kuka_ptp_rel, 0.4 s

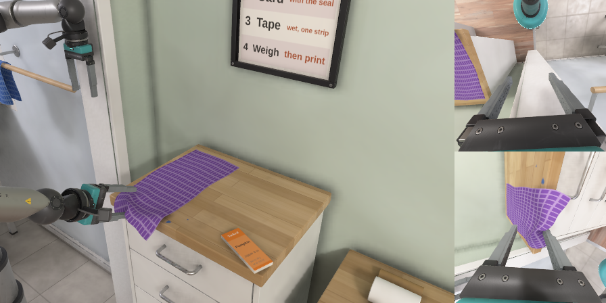R joints 91 139 -137 128 24 5 -59, 228 -399 1060, 87 5 -49, -49 -3 -87, 56. L joints 101 12 -86 86 100 -97 76, 399 -39 1220, 0 0 -100, 0 100 0, 80. Torso joints 415. Camera -252 -1021 1617, 72 50 -48, 58 -82 3

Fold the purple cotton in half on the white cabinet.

R: PTP_REL {A1 -0.06, A2 0.60, A3 -0.83, A4 -1.26, A5 -0.68, A6 3.42, A7 -0.52}
L: PTP_REL {A1 0.00, A2 0.05, A3 0.01, A4 0.06, A5 0.00, A6 0.01, A7 0.01}
